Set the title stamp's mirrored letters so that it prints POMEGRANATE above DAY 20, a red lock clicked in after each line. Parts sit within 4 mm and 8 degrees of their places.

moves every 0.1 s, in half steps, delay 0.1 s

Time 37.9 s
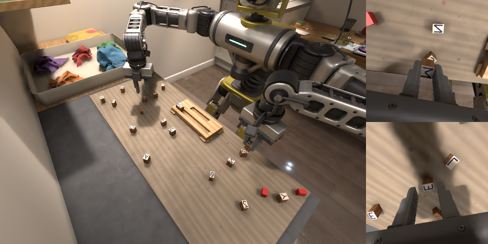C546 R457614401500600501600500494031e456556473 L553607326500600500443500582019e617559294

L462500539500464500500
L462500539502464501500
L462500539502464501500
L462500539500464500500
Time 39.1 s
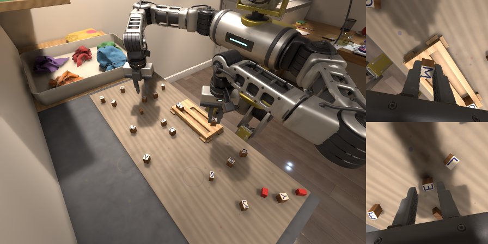C546 R457614401500600501600500494031e456556473 L528607351500600500401500514019e572557294

L463500537499464502500e447492523
L463500537500464503500
L462500539502464501500
L462500539501466498500
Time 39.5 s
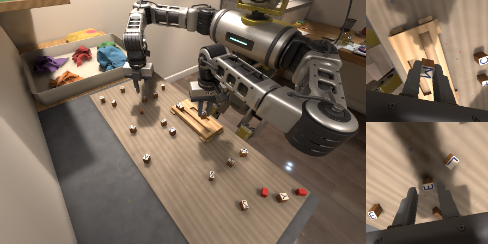C546 R457614401500600501600500494031e456555473 L519607360499600500401499486019e560556300

L462500539500466500500
L463500537500464500500
L462502536500464500500e460492532
L463508534500466500500
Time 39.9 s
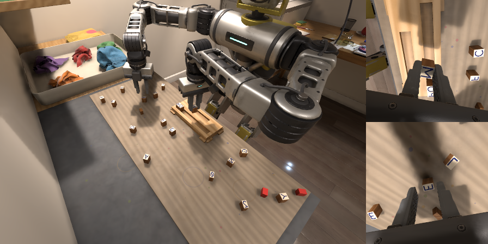C546 R457614401500600501600500494031e456555473 L511607368500600500408500460019e549556307

L467518533500468503500
L473528529500472503500
L483532517500484500500
L493528505
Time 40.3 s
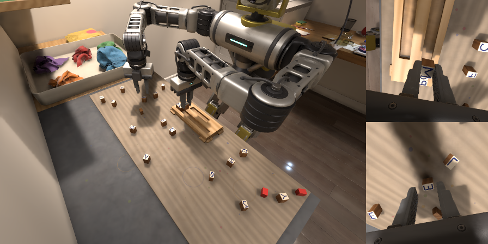C546 R457614401500600501600500494031e456556473 L504611376500600500421500439019e542557314

L500516500
hold
hold
L500502500
L502504501
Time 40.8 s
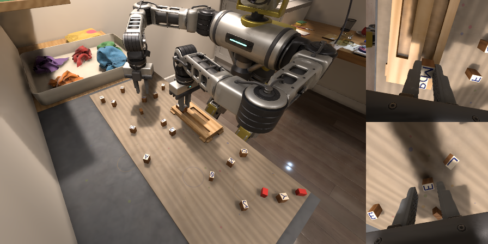C546 R457614401500600501600500494031e456556473 L503615376500600500422500437019e541559315

L502506504
L502506504
L499506502
L500506500
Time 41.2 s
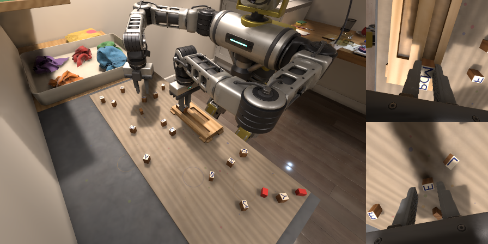C546 R457614401500600501600500494031e456556473 L503616377500600500422500437019e541559315

L500506500
L500506500
L500508500
L500508500
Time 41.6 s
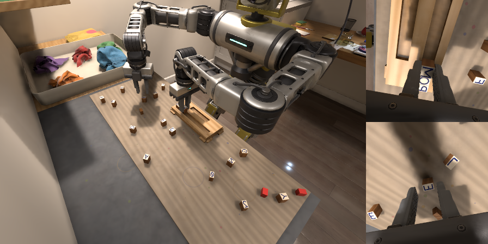C546 R457614401500600501600500494031e456556473 L503617377500600500422500437019e541560315

L500506500
L499504502
hold
L499500502
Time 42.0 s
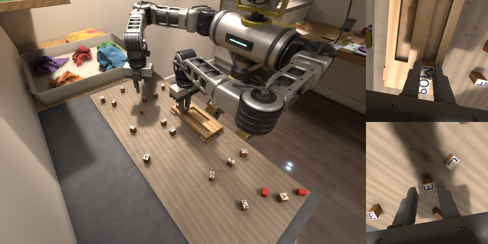C546 R457614401500600501600500494031e456556473 L503619377500600500422500437019e541561315

L499500502
L499500502
L499500502
L499500502
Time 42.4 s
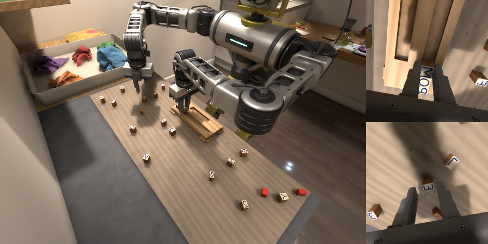C546 R457614401500600501600500494031e456556473 L503619377500600500422500437019e540561316

hold
L499500502
hold
hold
L499500502
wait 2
L497500503502500501515
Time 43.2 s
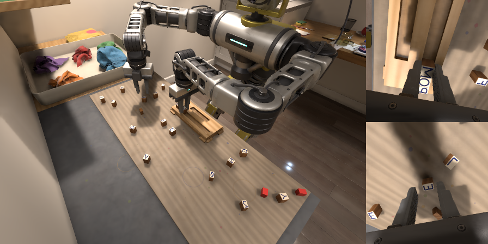C546 R457614401500600501600500494031e456556473 L503619377500600500422500437019e540561316

L497498503502500501508
L500488500
L503474497
L514464486500506500500
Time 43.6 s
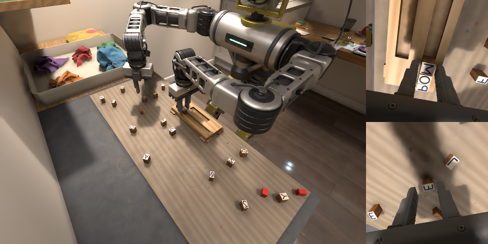C546 R457614401500600501600500494031e456556473 L503618378500600500422500438027e540561316

L530460473500512500500
L547472454500518500500
L562486440500524500500
L571496432500528500505
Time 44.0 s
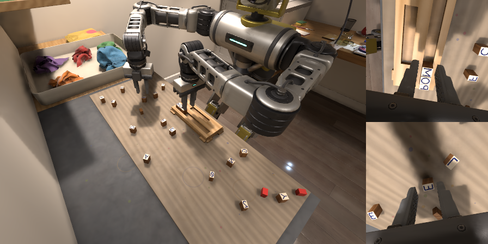C546 R457614401500600501600500494031e456556473 L509610372499600500417500444027e546557310

L572498430498528499504e589496444
Re500496500 L572500430500528497500
L572500430500528497500
L572502430500528500500
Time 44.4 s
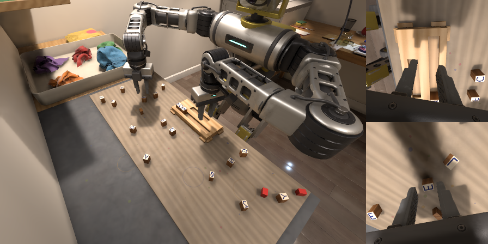C546 R457614401500600501600500494031e456556473 L524609356499600501407500463031e566557297

L572502430500528500500
L571500432498528499504
L571502432498528499500
L568510432498528499497
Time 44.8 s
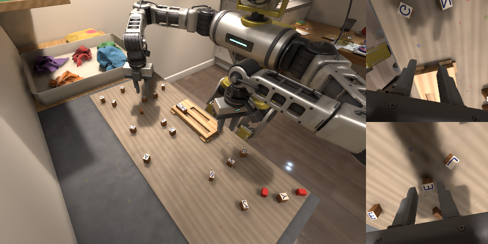C546 R457614401500600501600500494031e456555473 L540609341499600501401499484035e592557291

L563516438498526499500
L544520461500518500500
L520522483500508500500
L505516494
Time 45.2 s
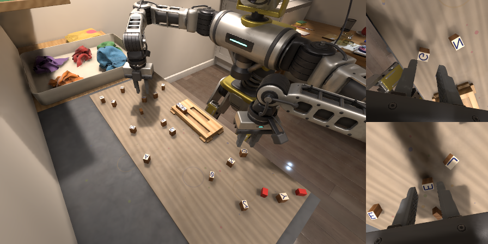C546 R457614401500600501600500494031e456555473 L553613328499600501400499502032e617559294

hold
hold
hold
R501514498
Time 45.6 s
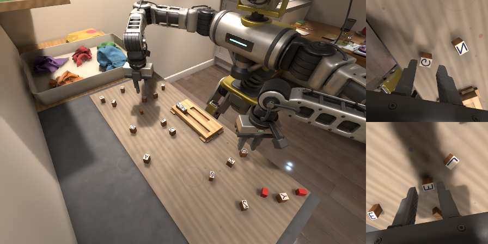C546 R457614401500600501600500494031e456555473 L554615328499600501400499503032e618559294

R503526497497500500500
R501532498
R500530500
R500522500
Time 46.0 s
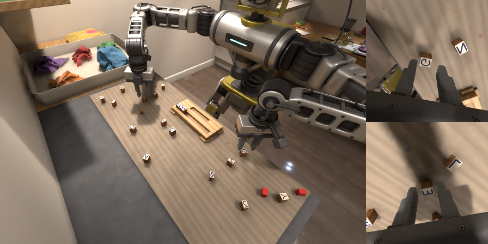C546 R458620401500600500600500494031e456557473 L553615328499600500400499503032e618559294

R500514500
hold
R500502500
R500500500500500500469
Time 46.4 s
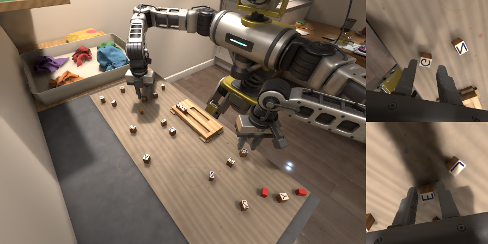C546 R458622401500600500600500494031e456559473 L553615328499600500400499503032e618559294

hold
hold
hold
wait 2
R500488500
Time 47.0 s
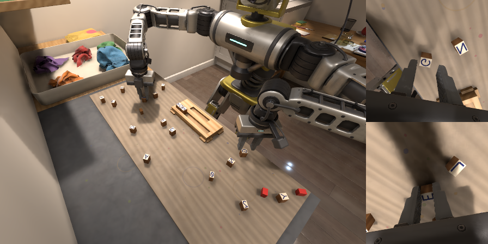C546 R458622401500600500600500494019e456559473 L553615328499600500400499503032e618559294

R500472500
R501458498
R504450498501504498500
R514454493501516498500
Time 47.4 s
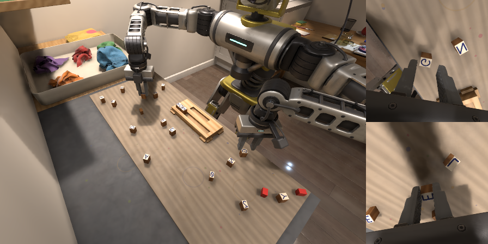C546 R458615401500600499600500493019e456557473 L553615328499600500400499503032e618559294

R520464488500528500500
R524478487500534500500
R526486485500536500500
R524492484500534500500e497486482
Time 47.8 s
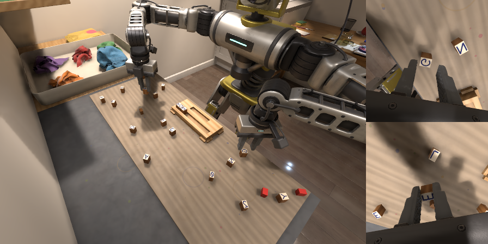C546 R462609398500600500596500472019e456554471 L553615328500600500400499503032e618559294

R523496485500534500500
R524496487500536500500
R524496487500536500500
R526498485498534499500
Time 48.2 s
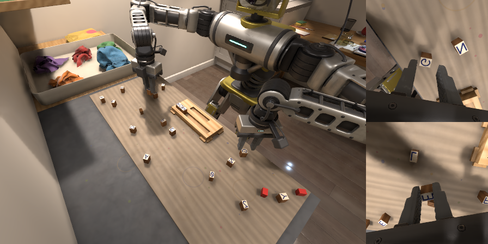C546 R468607395500600500585500448019e455552467 L553614328499600500400499503032e618560294

R526500485498534499500
R524500487500534500500
R523500485500536500500
R523500485500536500500
